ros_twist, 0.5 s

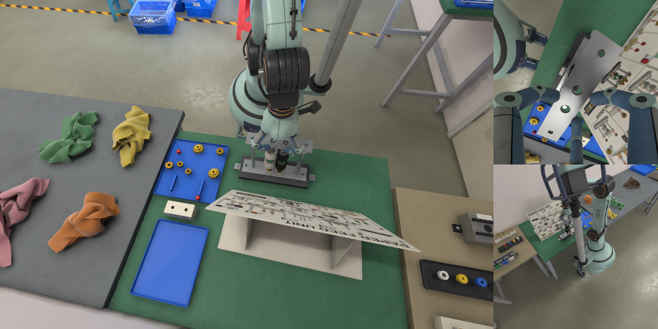R 269 79 953, -3 4 -100, 100 -1 -3, 47, tips 0 -34 133, 25 17 132, -25 17 133. Base. Camera 626 71 1484, -47 -11 -88, -18 98 -3

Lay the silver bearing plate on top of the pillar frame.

twist: {linear: {x: -0.003, y: 0.000, z: -0.030}, angular: {x: 0.00, y: 0.00, z: 0.00}}
gripper: {position: 0.031}
thumb: {thumb_x: 0.000, thumb_y: 0.000, thumb_z: 0.000}
index: {index_x: 0.000, index_y: 0.000, index_z: 0.000}
middle: {middle_x: 0.000, middle_y: 0.000, middle_z: 0.000}
cmd_vel: {linear: {x: 0.000, y: 0.000}, angular: {z: 0.000}}
